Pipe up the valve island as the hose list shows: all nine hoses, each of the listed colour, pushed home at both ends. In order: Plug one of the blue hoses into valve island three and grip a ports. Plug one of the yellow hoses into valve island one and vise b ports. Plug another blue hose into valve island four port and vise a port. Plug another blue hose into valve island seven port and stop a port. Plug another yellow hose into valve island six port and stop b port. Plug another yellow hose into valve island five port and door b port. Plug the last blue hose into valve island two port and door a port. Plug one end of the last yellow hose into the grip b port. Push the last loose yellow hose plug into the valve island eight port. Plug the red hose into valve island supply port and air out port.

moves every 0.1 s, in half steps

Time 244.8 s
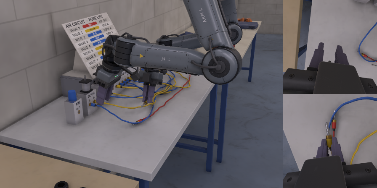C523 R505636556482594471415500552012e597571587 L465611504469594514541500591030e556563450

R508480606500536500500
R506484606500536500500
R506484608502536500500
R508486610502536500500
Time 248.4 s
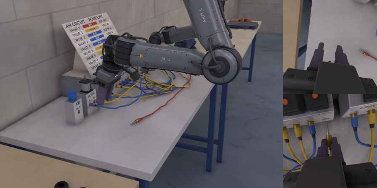C523 R502645675469594514541500591012e582570611 L465611504469594514541500591030e556563450

R482500507
R482498507500500502500
R482498507
R482498507
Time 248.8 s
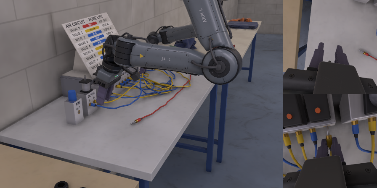C523 R499645676469594514541500591013e579569613 L465611503469594514541500591030e556563450

R482496507502498502500
R478496507502498504500
R478494507502500506500
R476492507
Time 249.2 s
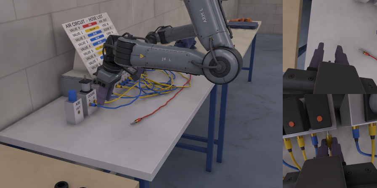C523 R497645677469594514541500591013e577569614 L465612503469594514541500591030e556563450

R471490510502498508500
R465488512
R461488514
R465488514
